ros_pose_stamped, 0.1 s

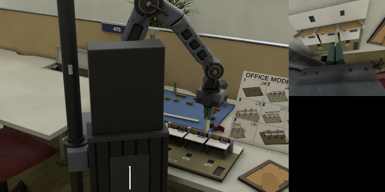R 8 -338 169, 0 1 -100, -63 -78 -1, 2. Base. Camera -1267 136 812, 91 -16 -39, -17 -99 0
pose: {position: {x: 0.0077, y: -0.3379, z: 0.1693}, orientation: {x: -0.942, y: 0.334, z: 0.000, w: 0.006}}
gripper: {position: 0.0019}
base: {forward: 0.0000, left: 0.0000, turn_left: 0.000}

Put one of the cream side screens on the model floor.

pose: {position: {x: -0.0057, y: -0.3357, z: 0.1492}, orientation: {x: -0.939, y: 0.345, z: 0.002, w: 0.003}}
gripper: {position: 0.0000}
base: {forward: 0.0000, left: -0.0001, turn_left: 0.000}
